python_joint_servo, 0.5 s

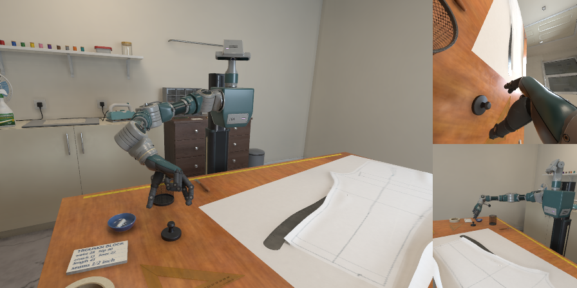R joints 63 69 -60 55 -57 65 66, 599 -512 857, 50 -13 -86, 25 97 0, 93, tips 15 -9 124, 23 102 126, 6 96 125, -10 40 66, -21 39 60. Torso joints 604. Camera 1180 -672 1182, -86 45 -25, 45 89 3
arm.servo_j([1.094, 1.212, -1.053, 0.961, -0.999, 1.143, 1.159])
arm.gripper.move(0.093)
arm.move_thumb(0.015, -0.009, 0.124)
arm.move_index(0.023, 0.102, 0.126)
arm.move_middle(0.006, 0.096, 0.125)
arm.move_ring(-0.010, 0.040, 0.066)
arm.move_little(-0.021, 0.039, 0.060)
torso.move(0.604)

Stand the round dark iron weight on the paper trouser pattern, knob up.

arm.servo_j([1.081, 1.195, -1.053, 0.937, -0.994, 1.135, 1.139])
arm.gripper.move(0.080)
arm.move_thumb(0.015, 0.001, 0.124)
arm.move_index(0.023, 0.095, 0.125)
arm.move_middle(0.006, 0.093, 0.125)
arm.move_ring(-0.010, 0.041, 0.065)
